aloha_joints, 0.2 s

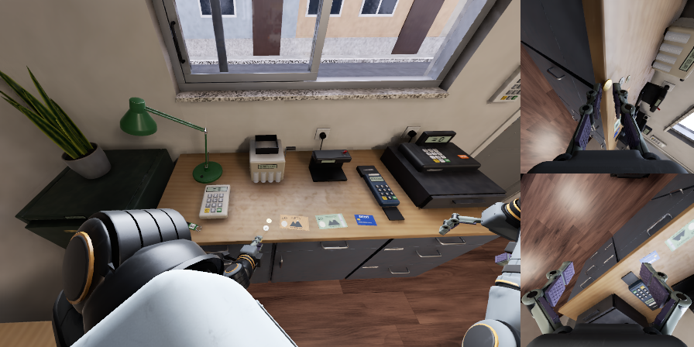R joints 56 0 59 0 -114 0, 641 -217 261, 0 0 -100, 0 100 0, 106. L joints -45 -3 114 -45 -24 -22, 340 276 16, 73 30 -61, 45 45 77, 19. Torso joints 887. Camera 113 55 743, 51 48 -71, 68 -73 0
[-0.789, -0.047, 1.992, -0.792, -0.426, -0.382, 0.18, 0.969, 0.000, 1.023, -0.002, -1.992, -0.001, 1.00, 0.887]

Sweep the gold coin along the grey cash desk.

[-0.766, -0.033, 1.974, -0.782, -0.435, -0.379, 0.18, 0.968, 0.000, 1.026, -0.002, -1.994, -0.001, 1.00, 0.887]
